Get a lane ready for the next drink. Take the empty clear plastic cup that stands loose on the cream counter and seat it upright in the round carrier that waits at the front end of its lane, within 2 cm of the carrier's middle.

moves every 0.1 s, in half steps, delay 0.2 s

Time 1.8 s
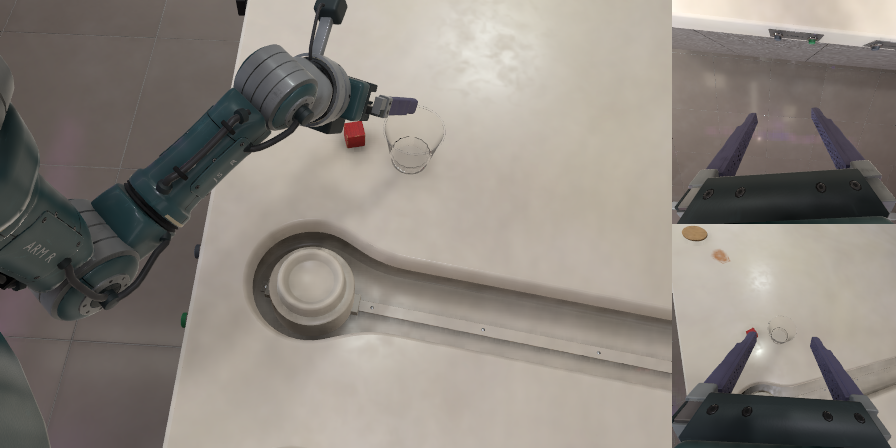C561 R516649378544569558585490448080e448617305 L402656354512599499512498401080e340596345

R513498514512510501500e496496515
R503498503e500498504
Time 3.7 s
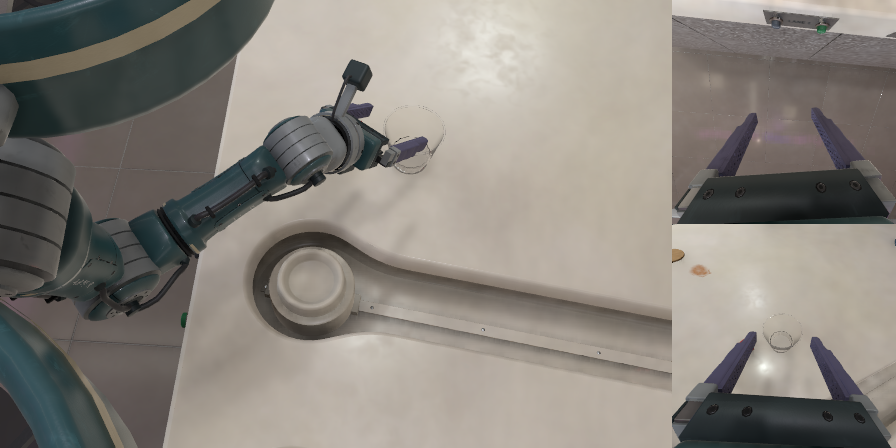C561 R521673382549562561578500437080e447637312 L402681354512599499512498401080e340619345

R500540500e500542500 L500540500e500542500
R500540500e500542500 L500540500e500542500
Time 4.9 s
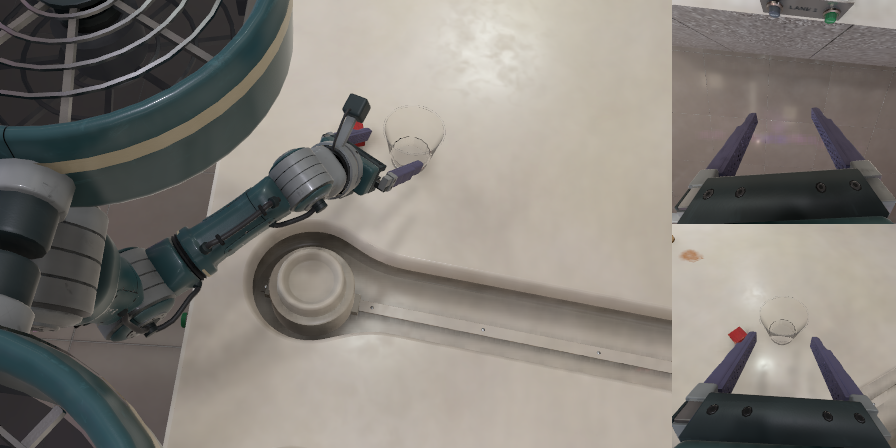C561 R521686382549562561578500437080e447653313 L402693354512599499512498401080e340634345

R527558536e528486542
R533552544e540480550
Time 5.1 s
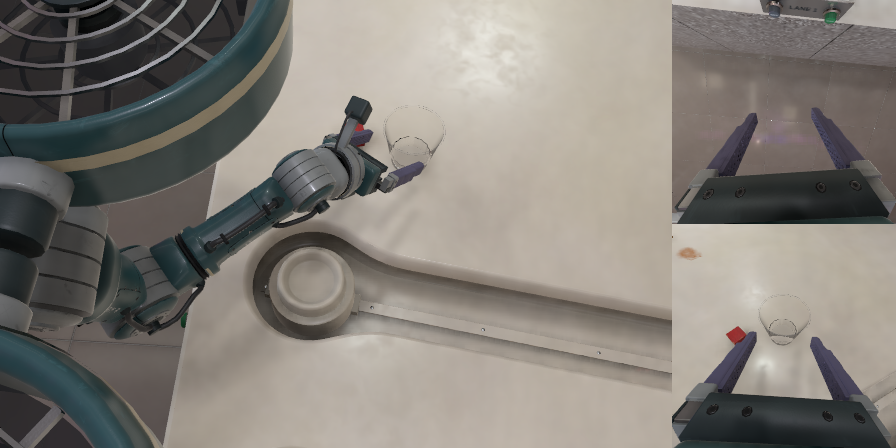C561 R522689384549562561578500437080e448653313 L402693354512599499512498401080e340634345

R533544544
R528536538
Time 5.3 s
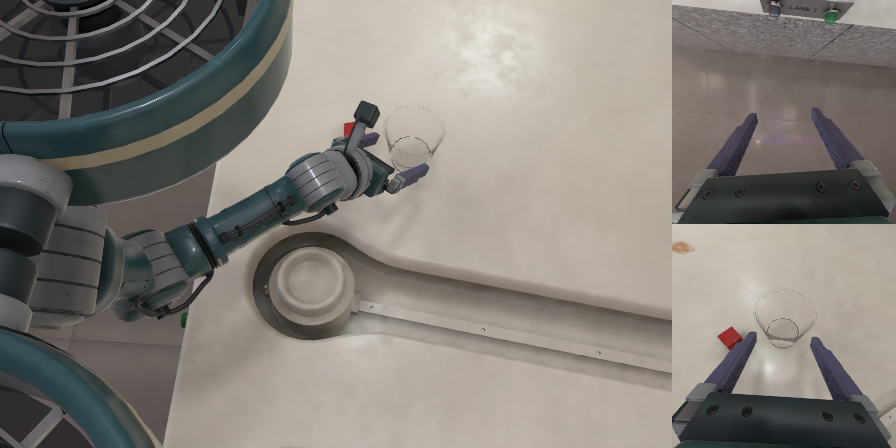C561 R525695388549562562578500437080e450651317 L402693354512599499512498401080e340634345

R521528528
R515520519
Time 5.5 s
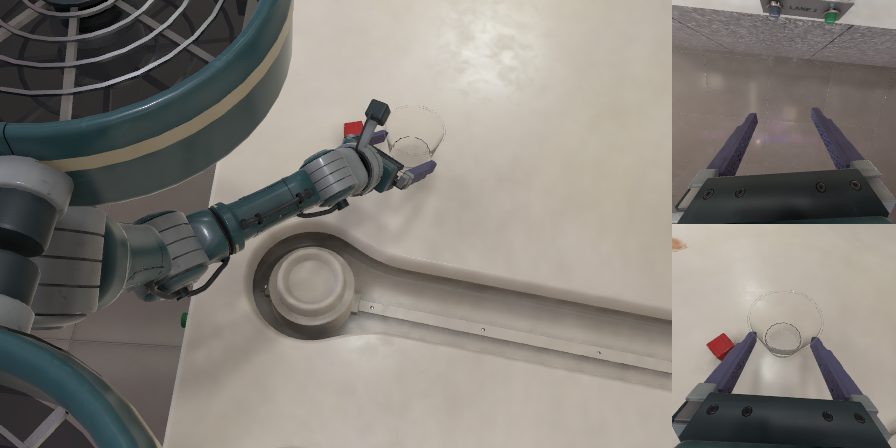C561 R529700393549562562578500437080e456649322 L402693354513599499512498401080e340634345

R508510512
hold
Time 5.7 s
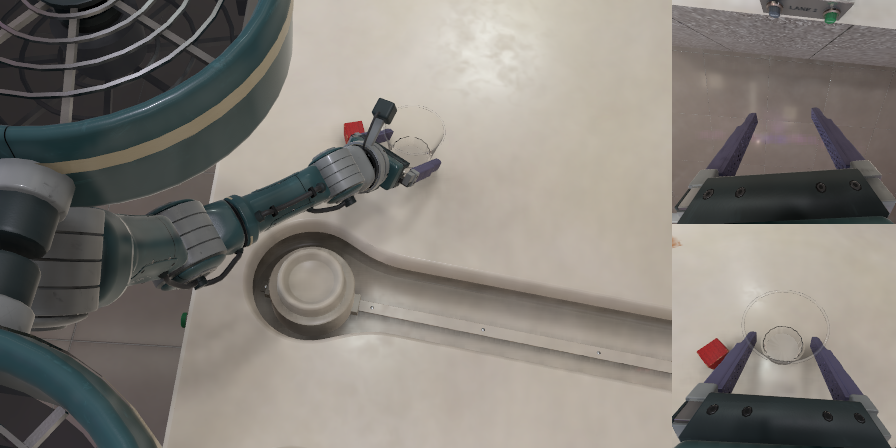C561 R531703395549562561578500437080e460647324 L402693354513599499512498401080e340634345

hold
hold
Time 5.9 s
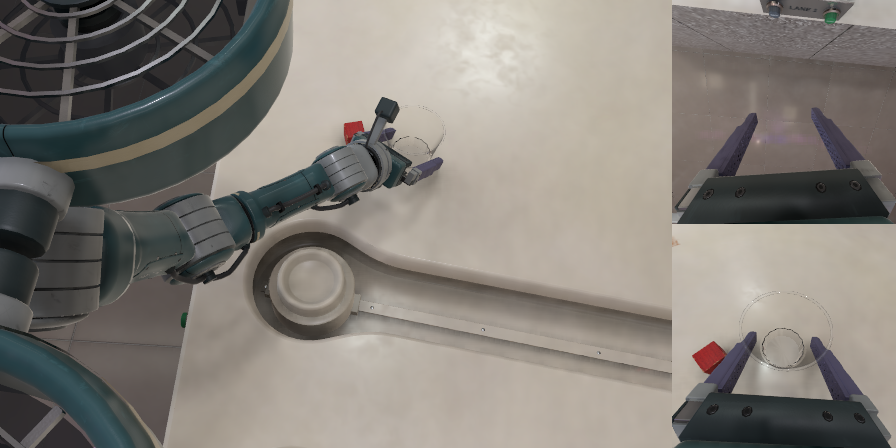C561 R532703396549562562578500437080e463646325 L402693354513599499512498401080e340634345

R500500500500500500497
hold
hold
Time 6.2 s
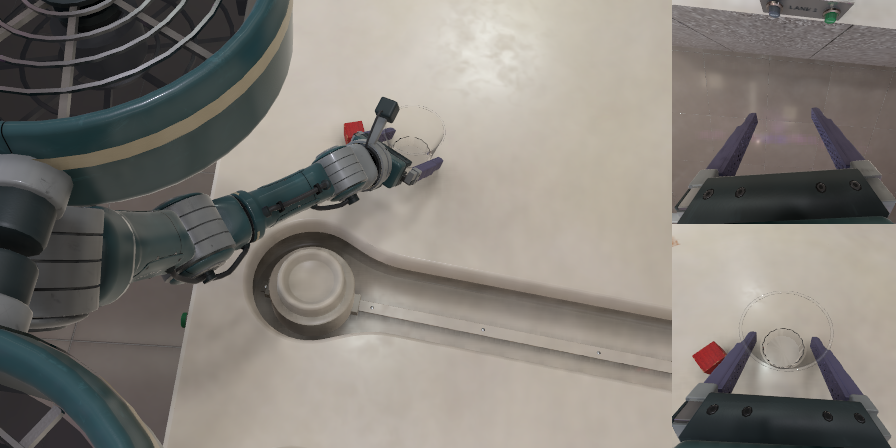C561 R532703396549562561578500437080e463646325 L402693354512599499512498401080e340634345

R500502500500500500497
hold
